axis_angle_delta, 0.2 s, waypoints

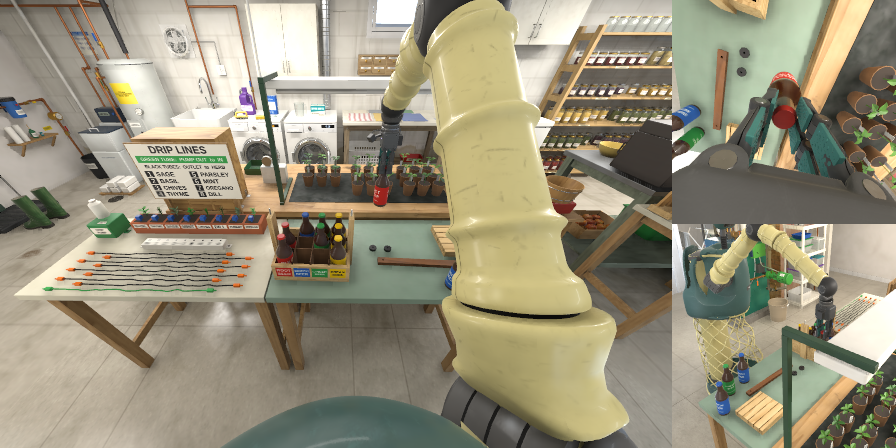R 812 -595 1125, -1 -1 -100, 88 -47 0, 27. Base. Camera 129 -39 1514, 70 -34 -62, -44 -90 0

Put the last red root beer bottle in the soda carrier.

position: 2.4 4.7 1.8; rotation: 0.65 -0.75 0.05 0.3; gripper: 0.0
base: 0.0 0.0 0.0
